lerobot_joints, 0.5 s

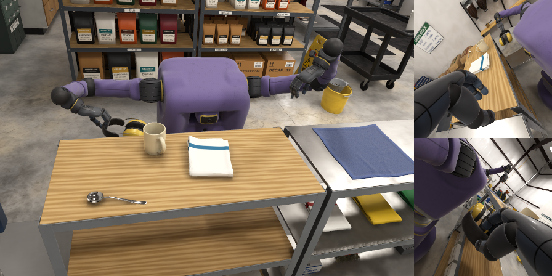R joints 122 118 -87 109 144 -98 -71, 280 -471 961, 7 30 -95, 23 92 31, 4, tips 17 32 104, 26 52 108, 7 52 108. L joints 135 59 -69 87 128 -104 -20, 448 309 1181, 0 0 -100, -35 94 0, 32, tips 17 -16 106, 26 -64 107, 7 -64 107. Torso joints 187. Camera 1459 -345 1743, -78 22 -59, 22 97 8
{"right_j1.pos": 122.2, "right_j2.pos": 118.3, "right_j3.pos": -87.0, "right_j4.pos": 109.2, "right_j5.pos": 143.8, "right_j6.pos": -98.4, "right_j7.pos": -70.7, "right_grip.pos": 5, "right_thumb_x.pos": 17.0, "right_thumb_y.pos": 32.2, "right_thumb_z.pos": 103.6, "right_index_x.pos": 26.3, "right_index_y.pos": 51.8, "right_index_z.pos": 107.6, "right_middle_x.pos": 7.2, "right_middle_y.pos": 51.8, "right_middle_z.pos": 107.6, "left_j1.pos": 135.2, "left_j2.pos": 58.9, "left_j3.pos": -68.5, "left_j4.pos": 87.1, "left_j5.pos": 127.5, "left_j6.pos": -103.6, "left_j7.pos": -19.9, "left_grip.pos": 39, "left_thumb_x.pos": 16.7, "left_thumb_y.pos": -16.1, "left_thumb_z.pos": 105.5, "left_index_x.pos": 26.3, "left_index_y.pos": -64.0, "left_index_z.pos": 106.6, "left_middle_x.pos": 7.2, "left_middle_y.pos": -64.0, "left_middle_z.pos": 106.6, "t1.pos": 186.6}

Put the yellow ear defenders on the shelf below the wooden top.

{"right_j1.pos": 121.5, "right_j2.pos": 118.6, "right_j3.pos": -105.9, "right_j4.pos": 113.1, "right_j5.pos": 134.9, "right_j6.pos": -82.2, "right_j7.pos": -84.4, "right_grip.pos": 0, "right_thumb_x.pos": 20.0, "right_thumb_y.pos": 56.2, "right_thumb_z.pos": 93.6, "right_index_x.pos": 26.3, "right_index_y.pos": 21.9, "right_index_z.pos": 86.2, "right_middle_x.pos": 7.2, "right_middle_y.pos": 31.6, "right_middle_z.pos": 95.1, "left_j1.pos": 135.2, "left_j2.pos": 58.9, "left_j3.pos": -68.5, "left_j4.pos": 87.2, "left_j5.pos": 127.5, "left_j6.pos": -103.6, "left_j7.pos": -19.9, "left_grip.pos": 39, "left_thumb_x.pos": 16.9, "left_thumb_y.pos": -16.2, "left_thumb_z.pos": 105.5, "left_index_x.pos": 26.3, "left_index_y.pos": -64.3, "left_index_z.pos": 106.4, "left_middle_x.pos": 7.2, "left_middle_y.pos": -63.6, "left_middle_z.pos": 106.7, "t1.pos": 186.7}
